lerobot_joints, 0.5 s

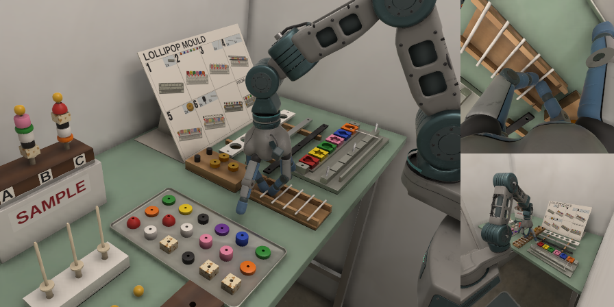R joints 9 -27 23 114 -4 51 20, 526 88 880, -14 0 -99, 99 2 -14, 0, tips 0 -9 157, 109 0 150, 0 9 157, -108 0 150. Torso joints 585. Base. Camera 143 758 1434, 51 -68 -52, -79 -62 4
{"j1.pos": 9.1, "j2.pos": -26.9, "j3.pos": 23.1, "j4.pos": 113.9, "j5.pos": -3.9, "j6.pos": 50.6, "j7.pos": 19.6, "grip.pos": 0, "thumb_x.pos": 0.0, "thumb_y.pos": -9.5, "thumb_z.pos": 156.8, "index_x.pos": 109.0, "index_y.pos": 0.0, "index_z.pos": 150.0, "middle_x.pos": 0.0, "middle_y.pos": 9.0, "middle_z.pos": 157.0, "ring_x.pos": -107.5, "ring_y.pos": 0.0, "ring_z.pos": 150.4, "t1.pos": 584.9, "forward.pos": 0.0, "left.pos": 0.0, "turn_left.pos": 0.0}

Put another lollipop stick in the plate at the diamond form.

{"j1.pos": 9.2, "j2.pos": -26.6, "j3.pos": 19.1, "j4.pos": 113.2, "j5.pos": -3.6, "j6.pos": 55.3, "j7.pos": 19.6, "grip.pos": 0, "thumb_x.pos": 0.0, "thumb_y.pos": -3.9, "thumb_z.pos": 154.1, "index_x.pos": 98.1, "index_y.pos": 0.0, "index_z.pos": 155.5, "middle_x.pos": 0.0, "middle_y.pos": 0.0, "middle_z.pos": 152.3, "ring_x.pos": -97.3, "ring_y.pos": 0.0, "ring_z.pos": 155.6, "t1.pos": 584.9, "forward.pos": 0.0, "left.pos": 0.0, "turn_left.pos": 0.0}
